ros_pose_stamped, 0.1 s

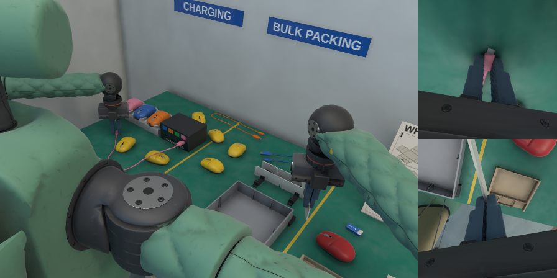R 381 -488 200, 0 0 -100, 21 -98 0, 1. L 700 276 12, 0 0 -100, 47 -88 0, 11. Base. Camera -251 -452 750, 79 27 -55, 35 -93 4
right_pose: {position: {x: 0.3812, y: -0.4884, z: 0.1997}, orientation: {x: -0.994, y: -0.106, z: -0.001, w: 0.002}}
right_gripper: {position: 0.0014}
left_pose: {position: {x: 0.7002, y: 0.2761, z: 0.0120}, orientation: {x: -0.970, y: -0.245, z: -0.002, w: 0.001}}
left_gripper: {position: 0.0110}
base: {forward: 0.0000, left: 0.0000, turn_left: 0.000}

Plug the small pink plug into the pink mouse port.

right_pose: {position: {x: 0.3812, y: -0.4882, z: 0.1998}, orientation: {x: -0.994, y: -0.106, z: -0.001, w: 0.002}}
right_gripper: {position: 0.0000}
left_pose: {position: {x: 0.7034, y: 0.2787, z: 0.0228}, orientation: {x: -0.973, y: -0.232, z: -0.004, w: -0.003}}
left_gripper: {position: 0.0000}
base: {forward: 0.0000, left: -0.0001, turn_left: 0.000}
